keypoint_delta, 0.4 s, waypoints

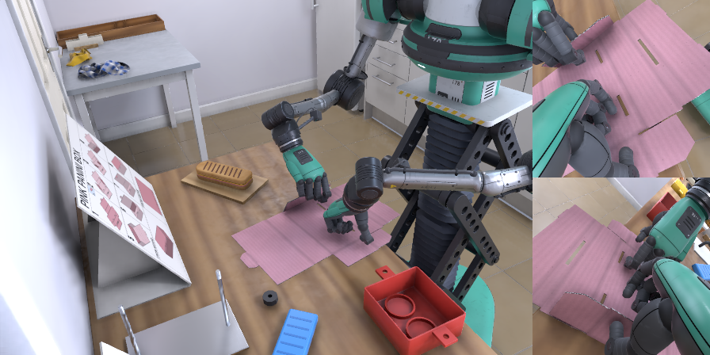R 64 661 901, 2 100 -3, 55 -4 -84, 19, tips 16 22 109, 17 69 108, 6 43 74, -10 40 67, -21 39 60. L 146 687 778, 17 98 -11, 52 -19 -83, 28, tips 16 -18 106, 16 -80 107, 6 -44 74, -10 -40 66, -22 -39 60. Base. Camera 690, -4 55 84, 100 8 0

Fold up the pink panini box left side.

R488510508484492543493506530t501496498i499506500m500500500r500500500l500500500 L498507500507497493503502500t500500500i498497504m500500501r500500501l500500500 B500500500
